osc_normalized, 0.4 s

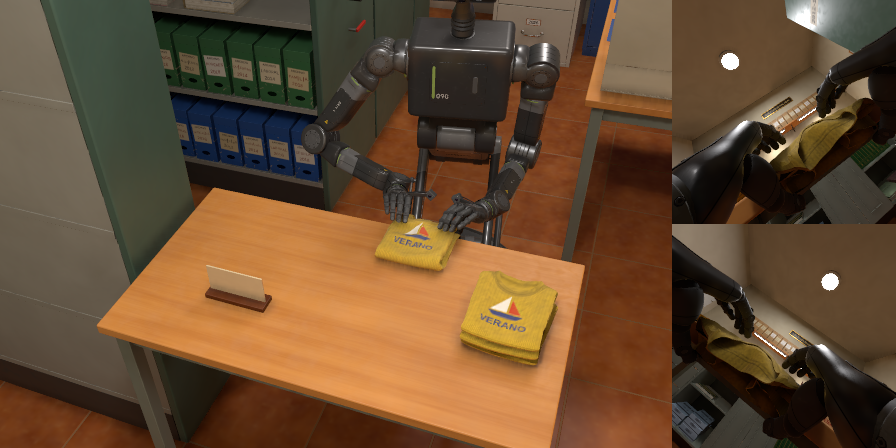R 448 -106 0, 94 7 -34, 33 15 93, 77, tips 15 0 124, 21 93 125, 4 93 125, -13 94 122, -28 95 107. L 466 19 2, 85 -40 -34, -27 22 -94, 78, tips 15 0 124, 21 -93 125, 4 -93 126, -13 -94 122, -27 -93 108. Base. Camera 1939 108 1260, -75 -20 -64, -22 98 -5

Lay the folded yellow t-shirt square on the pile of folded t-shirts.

[-0.010, 0.004, 0.001, 0.000, 0.000, 0.000, -0.53, 0.000, 0.025, 0.000, 0.000, -0.020, 0.000, 0.000, -0.020, 0.000, 0.000, -0.014, 0.000, 0.000, -0.061, 0.013, -0.011, 0.005, 0.002, 0.000, 0.000, 0.000, -0.56, 0.000, -0.019, 0.000, 0.000, 0.020, 0.000, 0.000, 0.020, 0.000, 0.000, 0.014, 0.000, 0.001, 0.022, 0.008, 0.000, 0.000, 0.000]
